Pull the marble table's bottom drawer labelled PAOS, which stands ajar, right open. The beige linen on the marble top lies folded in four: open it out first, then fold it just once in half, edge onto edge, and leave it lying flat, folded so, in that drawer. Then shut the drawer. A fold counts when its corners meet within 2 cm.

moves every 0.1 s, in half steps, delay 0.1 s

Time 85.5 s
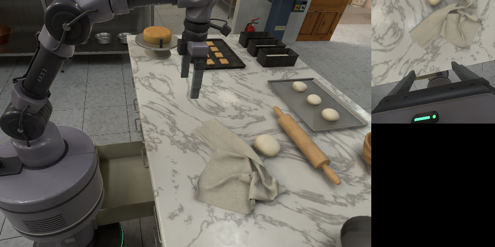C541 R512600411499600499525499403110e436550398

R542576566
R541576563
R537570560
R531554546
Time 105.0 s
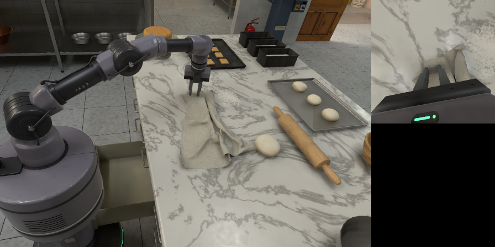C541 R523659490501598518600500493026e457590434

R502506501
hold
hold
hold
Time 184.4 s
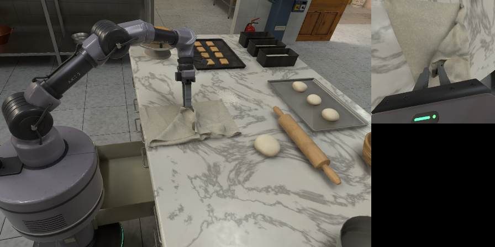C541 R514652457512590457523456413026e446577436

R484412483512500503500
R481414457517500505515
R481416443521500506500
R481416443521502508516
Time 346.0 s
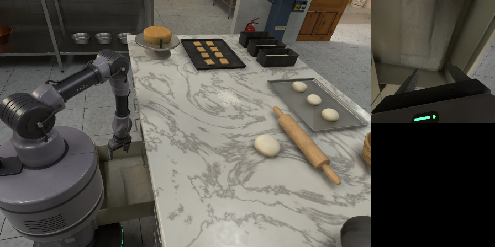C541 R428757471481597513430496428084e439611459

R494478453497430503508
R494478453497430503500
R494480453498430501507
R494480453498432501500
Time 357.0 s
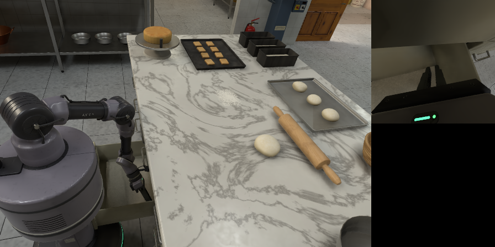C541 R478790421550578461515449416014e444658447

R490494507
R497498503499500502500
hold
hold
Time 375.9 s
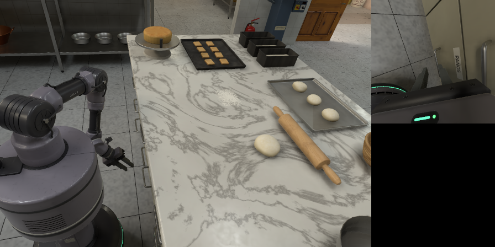C541 R445770461556582515579442521032e413638471

hold
hold
hold
hold
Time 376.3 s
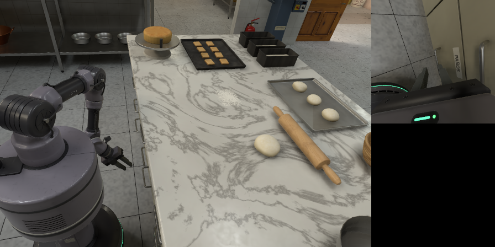C541 R444769461556582515579442521032e411636472

hold
hold
hold
hold
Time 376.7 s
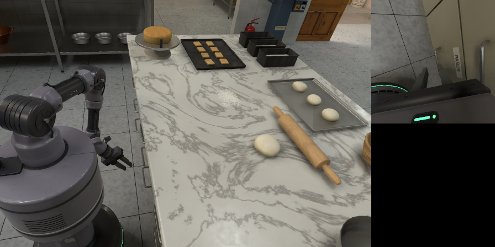C541 R444769461556582515579442521032e411636472

hold
hold
hold
hold
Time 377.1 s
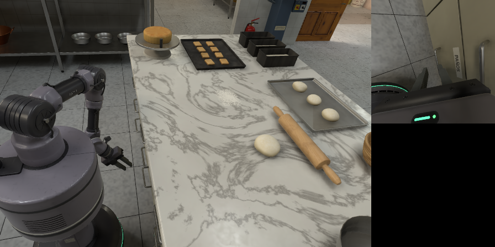C541 R444769461556582515579442521032e411636472

done
